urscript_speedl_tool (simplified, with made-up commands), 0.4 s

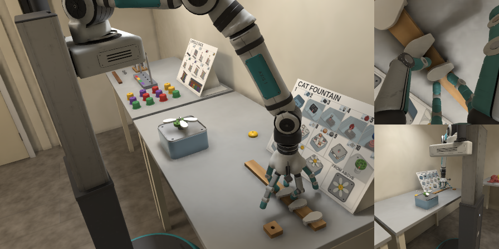R 225 657 757, 0 100 0, -36 0 93, 46, tips 0 -30 147, 112 -36 130, 18 25 147, -19 27 147, -86 -28 147. Base. Camera 686, -6 45 89, 99 14 0

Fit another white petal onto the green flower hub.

speedl(in_tool([0.000, 0.000, 0.000, 0.00, 0.00, 0.00]), a=5)
rq_move(200)
set_thumb([0.000, 0.015, 0.004])
set_index([0.000, 0.000, 0.000])
set_middle([-0.005, -0.008, 0.004])
set_ring([0.006, -0.008, 0.004])
set_little([0.000, 0.000, 0.000])
set_base([0.000, 0.000, 0.000])
